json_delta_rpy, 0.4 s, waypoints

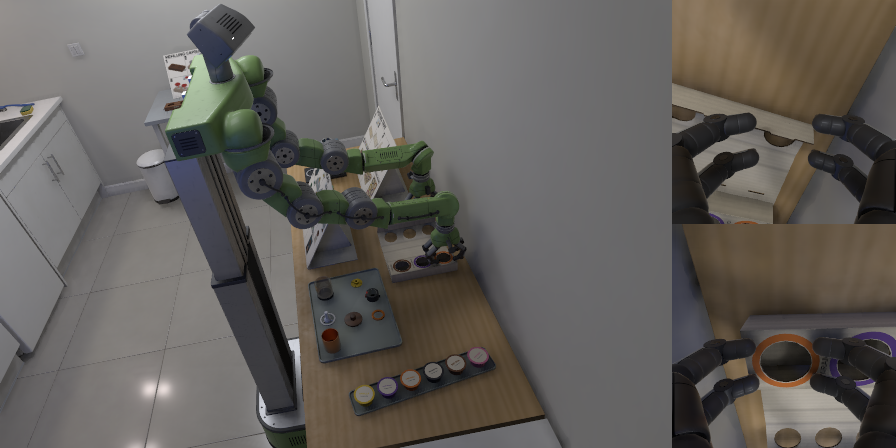R 596 -44 39, 0 9 -100, -100 -1 0, 46, tips 19 -31 131, 18 32 131, -18 31 130, -18 -31 130. L 584 197 75, 0 0 -100, 95 30 0, 46, tips 19 31 131, 18 -31 131, -18 -30 131, -18 31 131. Base. Camera 257 -1236 1203, -1 79 -61, 98 -11 -15

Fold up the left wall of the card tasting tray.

{"right": {"position": {"x": -5.7, "y": -0.4, "z": -15.4}, "rotation": {"roll": 0.9, "pitch": 0.0, "yaw": 0.0}, "grip": 0.44, "thumb": {"thumb_x": 0.3, "thumb_y": -0.9, "thumb_z": 1.0}, "index": {"index_x": 0.0, "index_y": 7.1, "index_z": 6.0}, "middle": {"middle_x": 0.0, "middle_y": 0.8, "middle_z": 0.8}, "ring": {"ring_x": 0.0, "ring_y": 0.1, "ring_z": -0.1}}, "left": {"position": {"x": 8.5, "y": 22.6, "z": -12.5}, "rotation": {"roll": 0.4, "pitch": 0.1, "yaw": -16.9}, "thumb": {"thumb_x": 0.0, "thumb_y": -0.1, "thumb_z": 0.0}, "index": {"index_x": 0.0, "index_y": -0.4, "index_z": -0.1}, "middle": {"middle_x": 0.0, "middle_y": -0.1, "middle_z": -0.1}, "ring": {"ring_x": 0.0, "ring_y": 0.1, "ring_z": -0.1}}, "base": {"forward": 0.0, "left": -0.1, "turn_left": 0.0}}
